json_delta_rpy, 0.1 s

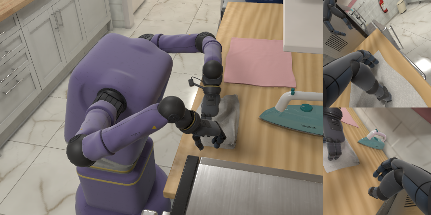R 549 -410 1025, 6 4 -100, 88 48 7, 28, tips 17 18 106, 26 62 107, 7 62 107. L 509 -196 915, 2 -1 -100, -12 99 -1, 78, tips 17 8 105, 26 -86 106, 7 -86 106. Camera 656 -1144 1730, -25 76 -61, 96 27 -6

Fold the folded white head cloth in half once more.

{"right": {"grip": 0.35}, "left": {"position": {"x": -0.1, "y": -0.1, "z": 2.4}, "grip": 0.97, "thumb": {"thumb_x": 0.0, "thumb_y": -1.1, "thumb_z": -0.6}}}
